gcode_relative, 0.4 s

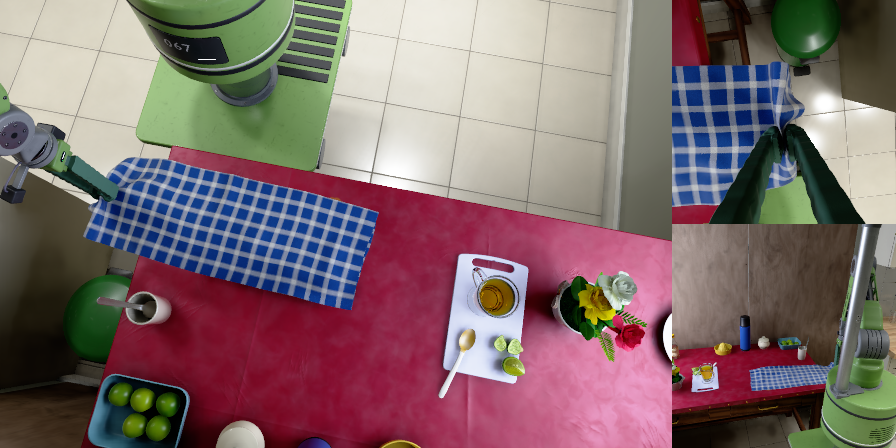R 504 -143 782, 0 1 -100, 0 -100 -1, 3. Camera 701 407 1735, -23 -5 -97, -20 98 0

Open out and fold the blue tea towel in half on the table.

G91 G1 X0.3 Y-12.1 Z-0.2 A0.0 B-0.1 C-0.1 S25.4
